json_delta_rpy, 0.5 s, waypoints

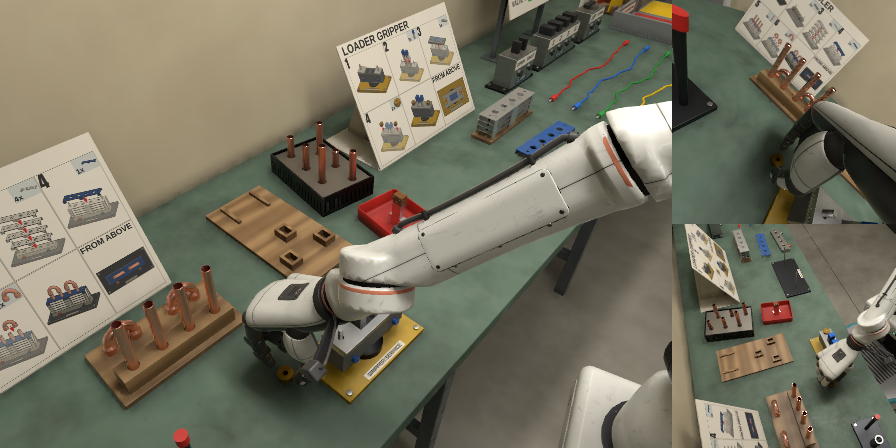R 595 138 32, 0 -1 -100, 100 -5 0, 20, tips 21 37 176, 22 96 178, 9 61 105, -14 57 93, -30 56 84. Base. Camera 314 508 724, 35 -67 -66, -88 -47 1

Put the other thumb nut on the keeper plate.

{"arm": {"position": {"x": -0.3, "y": 0.6, "z": -10.9}, "rotation": {"roll": 0.1, "pitch": -0.1, "yaw": -0.1}, "grip": 0.14, "thumb": {"thumb_x": 0.4, "thumb_y": 0.3, "thumb_z": 0.5}, "index": {"index_x": -1.0, "index_y": -1.6, "index_z": 0.0}, "middle": {"middle_x": -0.4, "middle_y": 0.1, "middle_z": 0.0}, "ring": {"ring_x": 0.0, "ring_y": 0.0, "ring_z": 0.5}, "little": {"little_x": 0.4, "little_y": 0.0, "little_z": 0.1}}, "base": {"forward": -0.1, "left": -0.2, "turn_left": 0.0}}
